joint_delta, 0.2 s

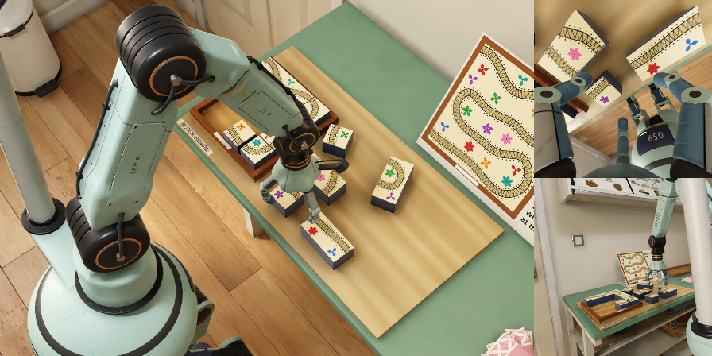R joints 12 14 131 4 27 142, 332 -72 100, 0 0 -100, -93 -38 0, 96, tips 0 -56 146, 48 28 147, -48 28 146. Torso joints 265. Base. Camera -105 -651 1345, 28 45 -85, 78 -62 -7

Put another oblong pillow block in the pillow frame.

R548507491503504540501t500500500i500500500m500500500 B500500500
